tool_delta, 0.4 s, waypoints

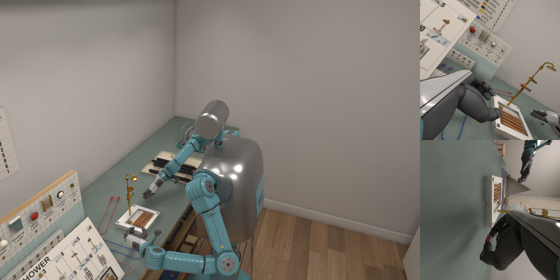R -307 1086 1400, -70 69 16, -22 0 -98, 6, tips 17 32 106, 18 61 108, 7 44 68. L -269 1014 1049, -4 26 96, 100 0 4, 31, tips 15 -23 125, 21 -70 125, 4 -70 125. Base. Camera 1125, 3 46 89, 100 -6 0

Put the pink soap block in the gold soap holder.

R442575383509477507498t500501499i500497499m500500500 L500500500500500500499t500500500i500500500m500500500 B500500500
